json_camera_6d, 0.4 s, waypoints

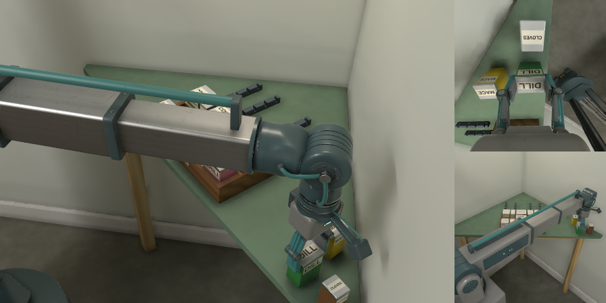R 138 177 770, 0 75 67, -82 38 -43, 49. Camera 711, 0 -75 -66
{"arm": {"position": [0.138, 0.177, 0.770], "rotation": [0.576, 0.545, -0.609, -0.818, 0.382, -0.431], "gripper": 0.049}}

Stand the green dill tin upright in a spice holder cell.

{"arm": {"position": [0.138, 0.137, 0.734], "rotation": [0.577, 0.545, -0.609, -0.817, 0.382, -0.432], "gripper": 0.039}}
